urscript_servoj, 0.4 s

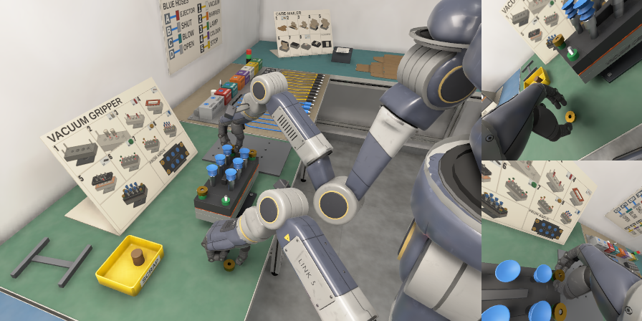R joints -29 29 46 105 -21 -86 -4, 512 -275 937, 0 0 -100, 93 -36 0, 18, tips 14 29 124, 24 60 125, 7 62 126, -10 41 58, -21 40 52. L joints -108 4 67 107 -27 -79 38, 389 13 843, 0 0 -100, -100 0 0, 36, tips 16 -21 124, 24 -72 126, 6 -73 125, -10 -40 66, -21 -39 60. Torso joints 615. Base. Camera 194 401 1411, 32 -75 -57, -92 -40 0
servoj([-0.5109, 0.4977, 0.7973, 1.8335, -0.3621, -1.5085, -0.0761]) # right
rq_move(208) # right
set_thumb([0.014, 0.029, 0.124]) # right
set_index([0.024, 0.060, 0.125]) # right
set_middle([0.007, 0.062, 0.126]) # right
set_ring([-0.010, 0.041, 0.058]) # right
set_little([-0.021, 0.040, 0.052]) # right
servoj([-1.8812, 0.0660, 1.1730, 1.8742, -0.4638, -1.3860, 0.6601]) # left
rq_move(159) # left
set_thumb([0.016, -0.021, 0.124]) # left
set_index([0.024, -0.072, 0.126]) # left
set_middle([0.006, -0.073, 0.125]) # left
set_ring([-0.010, -0.040, 0.066]) # left
set_little([-0.021, -0.039, 0.060]) # left
set_torso([0.615])
set_base([0.000, 0.000, 0.0000])

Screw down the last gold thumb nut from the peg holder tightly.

servoj([-0.6049, 0.5268, 0.7772, 1.7830, -0.6622, -1.5159, 0.3284]) # right
rq_move(247) # right
set_thumb([0.017, 0.049, 0.118]) # right
set_index([0.022, 0.051, 0.122]) # right
set_middle([0.006, 0.049, 0.121]) # right
set_ring([-0.010, 0.041, 0.057]) # right
set_little([-0.021, 0.042, 0.051]) # right
servoj([-1.8827, 0.0641, 1.1724, 1.8754, -0.4633, -1.3867, 0.6625]) # left
rq_move(158) # left
set_thumb([0.015, -0.022, 0.124]) # left
set_middle([0.007, -0.073, 0.125]) # left
